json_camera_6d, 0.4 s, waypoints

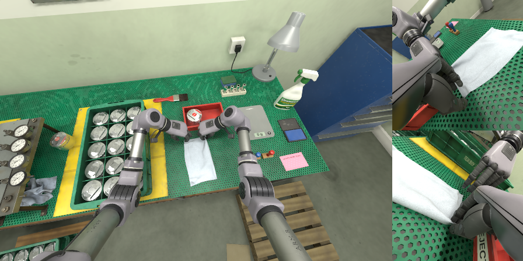R 46 40 786, -8 45 89, -99 4 -11, 2, tips 15 35 126, 21 53 126, 5 50 125, -11 40 66, -27 38 60. L -75 47 748, 4 44 90, -100 2 4, 26, tips 15 -26 125, 22 -67 126, 5 -67 125, -11 -40 66, -27 -38 59. Base. Head 6 63. Camera 739, 0 -45 -89
{"right": {"position": [0.046, 0.040, 0.786], "rotation": [0.090, 0.890, -0.448, -0.993, 0.042, -0.115], "gripper": 0.002, "thumb": [0.015, 0.035, 0.126], "index": [0.021, 0.053, 0.126], "middle": [0.005, 0.050, 0.125], "ring": [-0.011, 0.040, 0.066], "little": [-0.027, 0.038, 0.060]}, "left": {"position": [-0.075, 0.047, 0.748], "rotation": [0.000, 0.898, -0.441, -0.999, 0.017, 0.036], "gripper": 0.026, "thumb": [0.015, -0.026, 0.125], "index": [0.022, -0.067, 0.126], "middle": [0.005, -0.067, 0.125], "ring": [-0.011, -0.040, 0.066], "little": [-0.027, -0.038, 0.059]}, "base": [0.000, 0.000, 0.000], "head": [0.113, 1.108]}

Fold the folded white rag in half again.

{"right": {"position": [0.043, 0.044, 0.787], "rotation": [0.092, 0.880, -0.466, -0.963, -0.040, -0.267], "gripper": 0.000, "thumb": [0.016, 0.051, 0.121], "index": [0.020, 0.044, 0.123], "middle": [0.005, 0.043, 0.123], "ring": [-0.012, 0.040, 0.066], "little": [-0.027, 0.038, 0.059]}, "left": {"position": [-0.076, 0.048, 0.748], "rotation": [0.000, 0.897, -0.441, -0.999, 0.017, 0.035], "gripper": 0.026, "thumb": [0.015, -0.026, 0.125], "index": [0.022, -0.067, 0.125], "middle": [0.005, -0.067, 0.125], "ring": [-0.012, -0.040, 0.066], "little": [-0.027, -0.037, 0.059]}, "base": [0.000, -0.001, 0.001], "head": [0.113, 1.108]}
